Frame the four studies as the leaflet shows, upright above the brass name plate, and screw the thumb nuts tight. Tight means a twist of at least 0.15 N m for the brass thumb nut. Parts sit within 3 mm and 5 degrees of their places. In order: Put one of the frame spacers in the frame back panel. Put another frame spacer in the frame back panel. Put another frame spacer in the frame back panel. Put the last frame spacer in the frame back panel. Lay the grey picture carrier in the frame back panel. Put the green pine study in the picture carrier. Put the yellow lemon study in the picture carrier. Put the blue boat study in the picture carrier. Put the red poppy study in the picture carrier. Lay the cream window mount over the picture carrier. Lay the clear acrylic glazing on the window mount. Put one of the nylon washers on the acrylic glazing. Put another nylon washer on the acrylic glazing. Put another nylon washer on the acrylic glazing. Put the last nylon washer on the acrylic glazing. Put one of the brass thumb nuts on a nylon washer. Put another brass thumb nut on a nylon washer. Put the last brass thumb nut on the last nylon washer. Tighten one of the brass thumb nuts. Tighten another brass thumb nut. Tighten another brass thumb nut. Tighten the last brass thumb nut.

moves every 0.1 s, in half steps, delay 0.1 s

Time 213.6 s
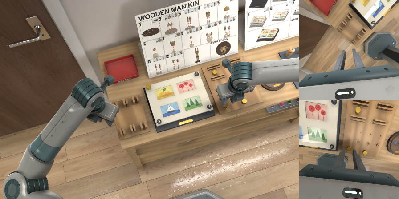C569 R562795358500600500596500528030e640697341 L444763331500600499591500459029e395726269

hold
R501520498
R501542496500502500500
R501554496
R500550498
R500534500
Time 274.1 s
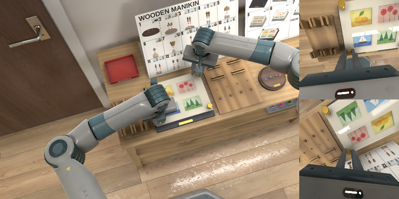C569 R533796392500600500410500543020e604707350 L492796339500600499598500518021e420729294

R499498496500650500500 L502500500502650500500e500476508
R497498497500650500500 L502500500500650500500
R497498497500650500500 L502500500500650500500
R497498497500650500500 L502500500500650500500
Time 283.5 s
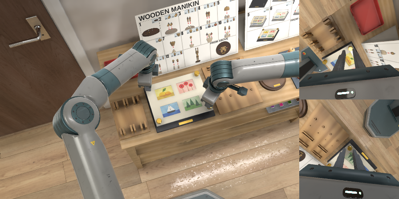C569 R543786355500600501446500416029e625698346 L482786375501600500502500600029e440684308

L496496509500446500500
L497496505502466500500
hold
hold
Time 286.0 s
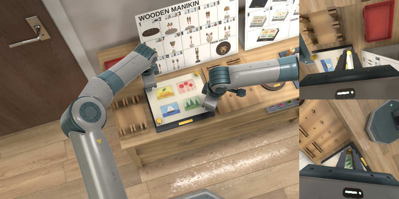C569 R544795354500600500456500410021e624704346 L481795377499600500475500597021e443690310

R500498498500568500500 L500498498500570500500e498516500
R500498498500610500500e498506500 L500498498500610500500
R500498498500636500500 L500498498500634500500
R500498498500646500500 L500498498500644500500e494526501
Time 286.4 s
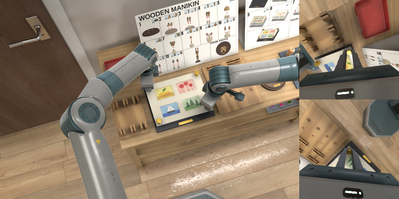C569 R544795354500600500433500426021e625704346 L481795377499600500504500600021e442691309

R500498498500650500500 L500498498500648500500
R500498498500650500500e500510500 L500498498500650500500e497524503
R500498498500650500500 L500498498500650500500
R500498498500650500500 L500498498500652500500
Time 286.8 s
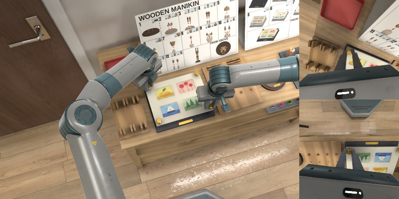C569 R544795354500600499400500508021e625706346 L481795377500600500581500558021e440695309

R500498498500650500500 L500498498500650500500e499524502
R498498499500650500500 L500498500500650500500
R498498499500650500500e500508500 L500498500500650500500
R498498499500650500500 L502498500500650500500e502522501
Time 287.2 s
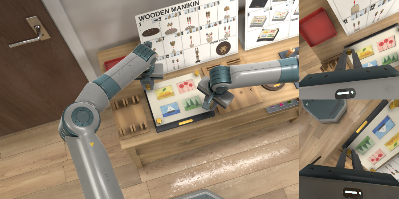C569 R544795354500600499439500579021e626708346 L481795377500600500598500479021e438698308

R498498499500650500500 L502498500500650500500
R500498498500650500500 L502498500502652500500e500516500
R500498498500650500500 L502498500502652500500
R500498498500650500500 L501498498502652500500
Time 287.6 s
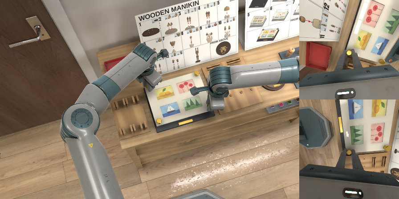C569 R544795354499600500507500600021e626709346 L481795377500600499559500420021e438700308

R500498498500652500500e496514499 L501498498502650500500e499516502
R500498498500652500500 L501498498502650500500
R500498498500650500500 L501498498500650500500e502512500
R500498498500650500500e498512500 L501498498500650500500
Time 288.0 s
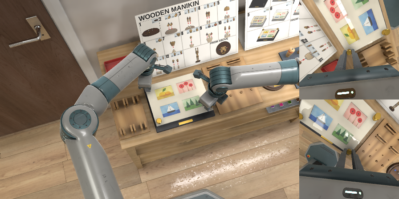C569 R544795354500600500579500562021e627711345 L481795377500600500480500402021e437702308

R500498498500650500500 L501498498500650500500
R500498498500650500500 L501498498500650500500e502512500
R500498498500650500500 L501498498500652500500
R500498498500650500500 L501498498500652500500e504508501
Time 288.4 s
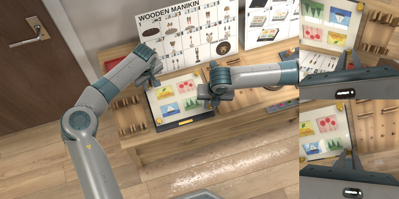C569 R544795354500600500597500474021e627714345 L481795377500600500410500457021e437704308

R500498498500634500500 L501498498500634500500
R500498498500592500500 L501498498500590500500
hold
L501498498500518500500
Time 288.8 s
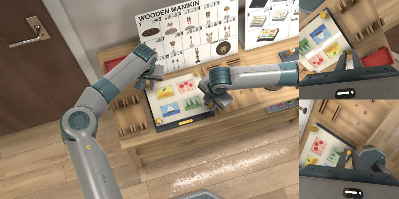C569 R544795354500600500560500420021e627716345 L481795377500600500403500523021e437705308

hold
hold
hold
R500498498500500500514 L501498498500500500515
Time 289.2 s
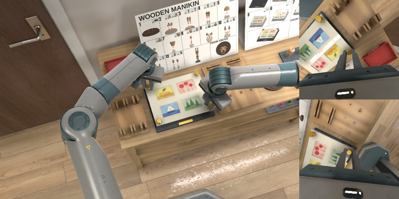C569 R544795354500600500556500417021e627716345 L481795377500600500404500527021e437705308

R500498498500500500508 L501498498500500500508
hold
hold
R500498498500482500500 L497498497500482500500
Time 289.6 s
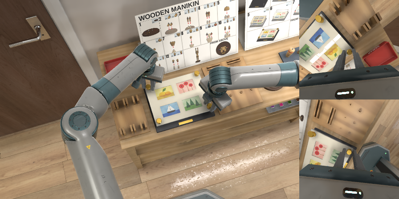C569 R544795354500600500556500417029e627716345 L481795377500600500404500528029e437705308

R500498498500440500500 L497498497500438500500
R500498498500398500500e495488503 L500498498500396498500e507498503
R500498498500370500500 L500498498500368500500
R500498498500356500500 L500498498500356500500
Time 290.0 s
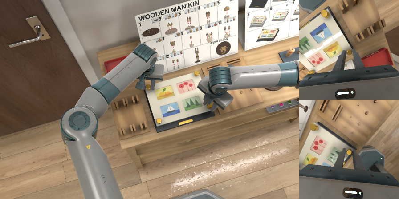C569 R544795354500600500575500434029e627715345 L481795377500600499400500502029e437705308

R500498498500352500500e497486503 L500498498500352500500e508494500
R500498498500350500500 L500498498502350500500
R500498498500350500500 L500498498500350500500
R500498498500350500500e495484503 L500496498500350500500e508494506
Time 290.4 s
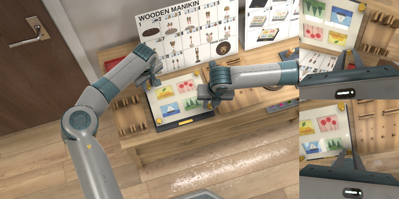C569 R543795354500600500598500518029e627712345 L481795377500600500437500423029e437703308

R500498498500350500500 L500498498500350500500
R500498498502350500500 L500496498500350500500e509492504
R499498496502350500500 L501498496500350500500
R499498496500350500500e494496501 L499498496500350500500e511490504
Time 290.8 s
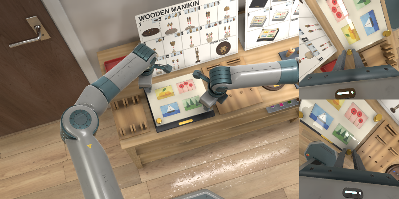C569 R544795354500600500562500579029e627710346 L481795377500600500504500400029e437702308

R500498498500350500500e490492502 L499498496500350500500
R500498498500350500500 L500498498500350500500
R500498498500348500500 L500496498500350500500
R500498498500348500500e493488504 L498498499500350500500e511492504
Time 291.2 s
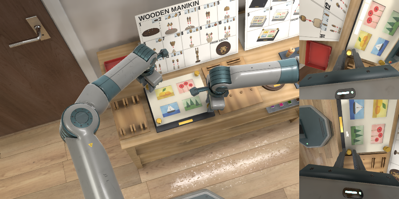C569 R543795354500600500484500599029e626708346 L481795377500600500576500435029e438699308

R500498498500350500500 L498498499500350500500
R500498498500350500500 L500498498500348500500e515486505
R500496498500350500500 L501498496500348500500
R500498498500350500500 L500496498500350500500
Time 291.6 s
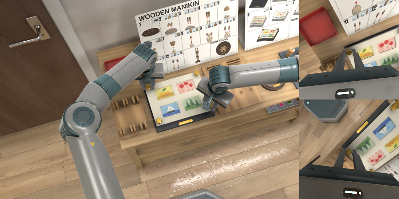C569 R543795354500600499416500554029e625707346 L481795377500600500599500513029e440697309

R500498498500350500500e494490501 L500498498502350500500e514490505
R500498498500350500500 L500498498502350500500
R500498498500350502500 L499498496500350500500e515484503
R500498498500350502500 L499496496500350500500
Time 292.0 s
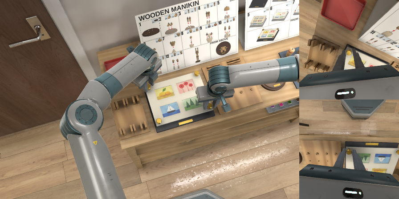C569 R543795354501600499407500464029e624705346 L481795377499600500548500588029e442693309

R501498498500360500500 L500496498500360500500
R501498498500400500500 L500498498500400500500e513494503
R500498498500444500500
L500498498502478500500
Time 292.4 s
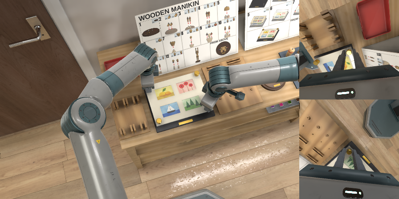C569 R544795354500600500451500413029e625704346 L481795377499600499481501598029e443691310

hold
hold
hold
hold
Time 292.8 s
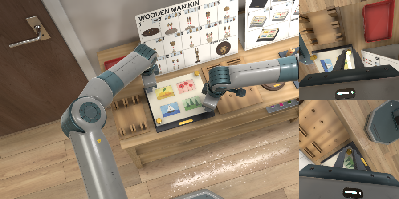C569 R543795354500600500456500410029e625704346 L481795377500600500475500597029e443691310

R500498498500500500471 L499498496500500500471
hold
hold
hold
R500498498500510500500e492498502 L500498498500510500500
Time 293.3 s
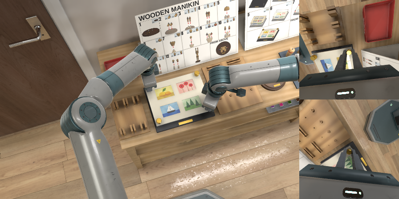C569 R543795354500600500456500410021e625704346 L481795377500600500475500597021e443691310

R500498498500550500500e494498501 L500498498500550500500
R500498498500596500500 L500498498500594500500
R500498498500628500500 L500498498500628500500e491524498
R500498498500642500500 L500498498500642500500
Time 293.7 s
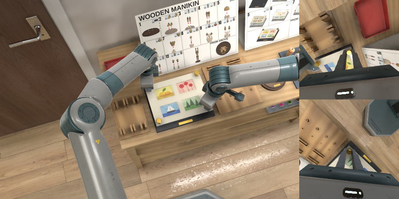C569 R543795354500600499424500435021e625704346 L481795377500600500515500599021e442692309

R500498498500648500500 L500498498500648500500e494526499
R500498498500650500500e500510500 L500498498500650500500
R500498498500650500500 L500498498500650500500
R500498498500650500500 L500498498500650500500e499524502
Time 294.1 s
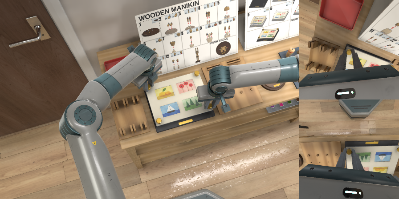C569 R544795354500600500401500510021e626706346 L481795377500600500583500556021e440695309

R500498498500650500500 L500498498500650502500
R500498498500650500500 L500498500500650502500
R498498499500650500500e496512501 L500498500500650500500e500524502
R498498499500650500500 L500498500500650500500
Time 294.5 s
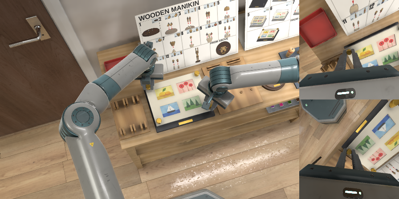C569 R544795354500600500432500574021e626707346 L481795377500600500599500487021e439698308

R498498499500650500500 L502498500500652500500e500518498
R498498499500652500500 L502498500502652500500
R498498499500652500500e498512500 L502498500502650500500e499514502
R498498499500650500500 L502498500500650500500
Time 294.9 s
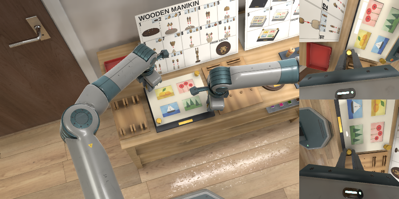C569 R544795354500600500520500598021e626709346 L481795377500600500549500413021e438701308

R498498499500650500500 L501498498500650500500e502514501
R498498499500650500500 L501498498500650500500
R498498500500650502500 L503498497500650498500e502512501
R498498500502650501500e500516498 L503498497500652498500
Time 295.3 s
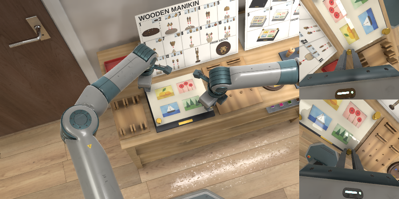C569 R544795354500600500580500560021e626711346 L481795377500600500479500402021e437702308

R498498500502650500500 L503498497500652500500
R498498500502652500500e498510500 L501500498500652500500
R498498500502652500500 L501500496500650500500
R500498500502650500500 L501500496500650500500e502516501
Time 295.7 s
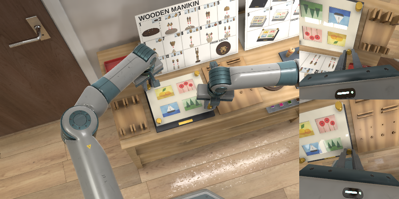C569 R543795354500600500596500471021e627714345 L481795377500600500409500460021e437704308

R500498500502644500500 L501500496500646500500
R500498500502608500500 L501500496500608500500
R500498500500564500500 L501498496500564500500
hold
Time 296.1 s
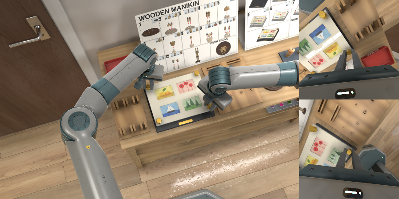C569 R543795354501600500562500421021e627715345 L481795377500600500402500520021e436705308

hold
hold
hold
R500498500502500500514 L501498496498500500515
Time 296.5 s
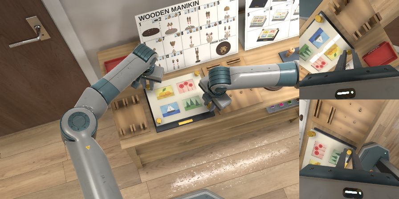C569 R543795354500600500556499417021e627716345 L481795377500600500404500527021e436705307

R500498500502500500508 L501498496498500500508
L500498498500498500500
hold
R500498498500494500500 L498498499500494500500
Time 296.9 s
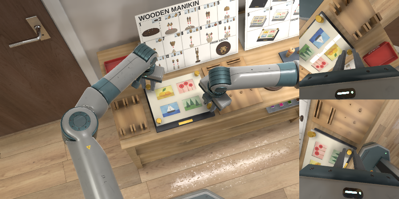C569 R544795355501600500556500417029e627716345 L481795377500600500404500527029e437705308

R500498498500458500500 L499498496500458500500e507498503
R500498498500414500500 L499498496500414500500
R500498498500378500500 L500498498500378500500
R499500496500358500500 L500500498500360500500e507498503
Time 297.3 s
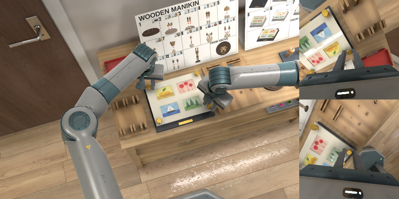C569 R543795355500600500576500435029e627715345 L481795377500600499400500501029e437705308

R500498498500352500500e495488503 L500498498500352500500
R500498498500350500500 L500498498500350500500
R500496498500350500500e495480503 L500496498500350500500
R499498496500350500500 L500498498500350500500
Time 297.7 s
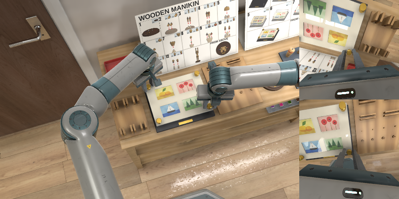C569 R543795355500600500598500520029e627713345 L481796377501600499438500421029e437703308

R499498496500350500500 L500498498500350500500e507494504
R500498498500350500500 L500498498500350500500
R500498498500350500500 L500498498500350500500e509492502
R500498498500350500500e493484504 L501496496500350500500
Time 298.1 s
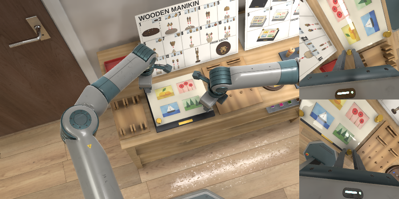C569 R543796354499600500551500586029e627710345 L481796377501600500516500401029e437702308

R500498498500350500500 L499498496500350500500
R500498498502350500500 L499498496500350500500e512490505
R500498498502350500500 L500498498500348500500
R500496498502350500500 L500496498500348500500e514486505
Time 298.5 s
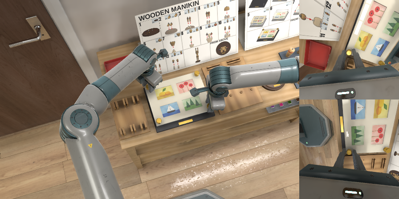C569 R543796354499600500481500598029e626708346 L481796377500600500578500437029e438700308

R501498498500350500500 L500498498500350500500
R500498498500350500500 L500498498500350500500e514492505
R500498498500350500500 L500498498500350500500
R500498498500348500500 L500498498500350500500e515488505
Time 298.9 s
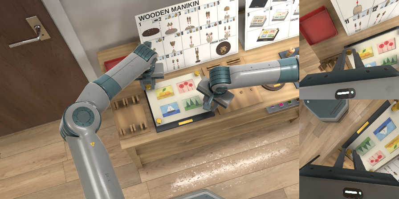C569 R543795354500600499415500553029e626707346 L481796377500600500599500515029e439698309

R500498498500348500500e492492502 L499496496500350500500
R500498498500350500500 L499496496500350500500
R500498498500350500500 L499498496502350500500
R501500498500350500500e494490501 L499500496502350500500e516492507
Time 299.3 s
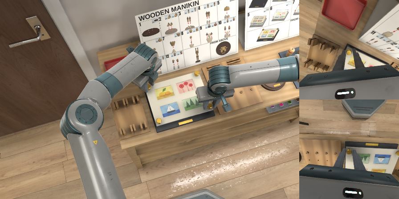C569 R543795354500600499407500463029e625705346 L481795377499600500547501588029e441694309

R500498498500352500500 L498498499502350500500
R500496498500382500500 L500496498500382498500
R500496498500428500500 L500496498500428500500
L500498498500468500500
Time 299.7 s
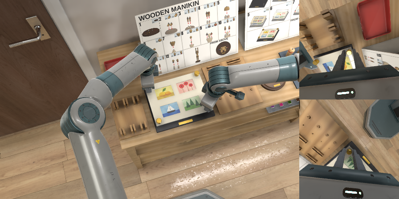C569 R543795354501600500448500414029e624704346 L481795377500600500484500599029e442692310

R500498498 L500498498
hold
hold
R500498498500500500471 L500498498500500500471
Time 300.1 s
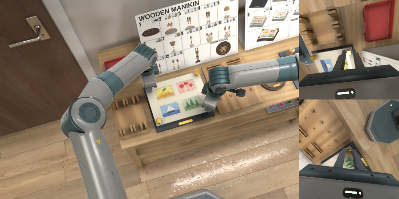C569 R543795354501600500456500410029e624704346 L481795377499600500475500597029e443692310

hold
L500498498
hold
R500498498
R500498498500532500500 L500498498502532500500e502504501
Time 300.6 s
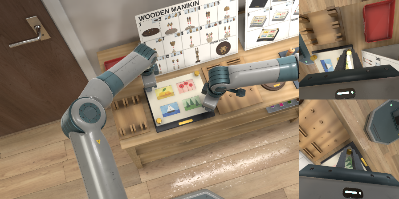C569 R543795354500600499456500410021e624704346 L481795377500600499475500597021e443692310

R500498498502578500500 L500498498500578500500
R500498498502618500500e498506500 L500498498500618500500
R500498498502638500500 L500498498500638500500
R500498498500646500500 L500498498500646500500e491526498
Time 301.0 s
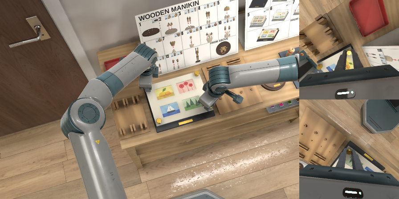C569 R543795354500600499423500436021e625704346 L481795377499600500517500599021e442693310

R500498498500650500500 L500498498500650500500
R500498498500650500500e500510500 L500498498500650500500e494524499
R500498498500650500500 L500498498500650500500
R500498498500650500500 L500498498500650500500e499524502
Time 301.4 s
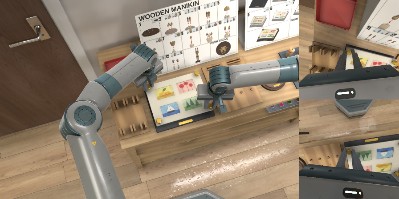C569 R544796354500600499403500523021e625706346 L481795377499600500589500546021e440696309

R500498498500650500500 L500498498500650500500
R500498498500650500500e498510500 L501498498500650500500e498518500
R500498498500650500500 L501498498500650500500
R498498499500650500500 L501498498500650500500e503520503
